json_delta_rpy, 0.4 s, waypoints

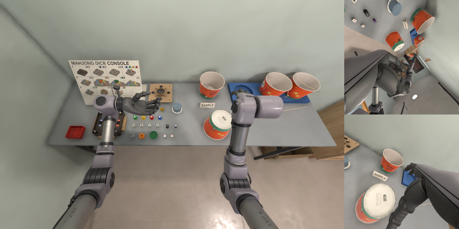R 545 -304 1048, 0 -1 -100, 98 -19 0, 96, tips 15 -35 108, 29 129 108, 5 130 108, -19 130 105, -44 123 85. L 550 82 1142, 1 -80 61, 0 61 80, 44, tips 15 -18 124, 23 -76 125, 5 -76 125, -13 -76 121, -34 -77 110. Base. Head 0 62. Camera 224 0 1596, 47 0 -88, 0 -100 0

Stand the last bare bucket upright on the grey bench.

{"right": {"position": {"x": 2.6, "y": 19.9, "z": -68.0}, "rotation": {"roll": 0.4, "pitch": 0.3, "yaw": 5.4}, "thumb": {"thumb_x": -0.2, "thumb_y": -1.2, "thumb_z": -1.5}, "index": {"index_x": 0.2, "index_y": -0.4, "index_z": 0.4}, "middle": {"middle_x": 0.0, "middle_y": -0.3, "middle_z": 0.4}, "ring": {"ring_x": -0.1, "ring_y": -0.1, "ring_z": 0.1}, "little": {"little_x": -0.1, "little_y": 0.5, "little_z": 0.4}}, "left": {"position": {"x": 0.0, "y": 0.0, "z": -0.1}, "thumb": {"thumb_x": 0.1, "thumb_y": -0.3, "thumb_z": 0.0}, "index": {"index_x": -0.3, "index_y": 0.4, "index_z": 0.0}, "middle": {"middle_x": 0.0, "middle_y": 0.5, "middle_z": 0.0}, "ring": {"ring_x": 0.3, "ring_y": 0.7, "ring_z": 0.0}, "little": {"little_x": 0.1, "little_y": 0.4, "little_z": 0.0}}, "base": {"forward": 0.0, "left": -0.2, "turn_left": 0.0}}
